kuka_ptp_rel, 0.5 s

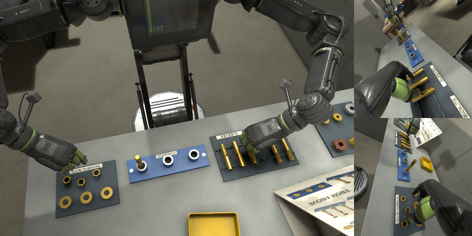R joints 48 83 -51 100 113 -63 -52, 416 -376 123, 0 0 -100, 50 87 0, 34, tips 15 13 124, 15 80 126, 6 43 74, -10 40 66, -21 39 60. L joints 74 50 -77 91 109 -67 -55, 474 174 100, -1 0 -100, -2 100 0, 14, tips 15 -26 124, 15 -67 125, 6 -43 74, -10 -40 66, -21 -39 59. Torso joints 439. Base. Camera 693 -129 786, -46 12 -88, 23 97 1

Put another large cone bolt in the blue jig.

R: PTP_REL {A1 0.03, A2 0.09, A3 0.03, A4 0.08, A5 0.05, A6 -0.02, A7 0.02}
R: GRIP(33.6)
L: PTP_REL {A1 1.84, A2 -6.15, A3 -1.80, A4 -31.55, A5 10.45, A6 -23.36, A7 -15.25}
